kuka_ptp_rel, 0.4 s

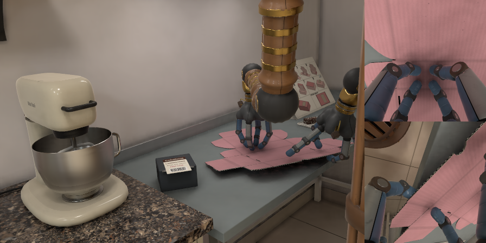R joints -78 -41 18 126 -6 -73 71, 331 -115 893, 36 8 -93, 93 -9 36, 41, tips 0 -31 163, 144 0 160, 0 30 163, -146 0 157. L joints -31 10 8 88 -1 -98 154, 564 19 882, 0 0 -100, 66 -75 0, 31, tips 0 26 180, 25 -1 180, 0 -25 180, -25 0 180. Torso joints 606. Base. Camera -509 680 1351, 91 -31 -27, -34 -94 -8

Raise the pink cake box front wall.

R: PTP_REL {A1 -1.47, A2 4.51, A3 7.26, A4 3.53, A5 7.94, A6 -14.00, A7 -6.72}
R: GRIP(39.4)
R: SET_thumb({thumb_x 0.0, thumb_y 1.0, thumb_z -0.9})
L: GRIP(38.2)
L: SET_thumb({thumb_x 0.0, thumb_y -2.2, thumb_z -1.1})
L: SET_index({index_x -0.7, index_y 0.3, index_z -1.2})
L: SET_middle({middle_x 0.4, middle_y 1.2, middle_z -0.8})
L: SET_ring({ring_x 0.5, ring_y 0.8, ring_z -1.3})
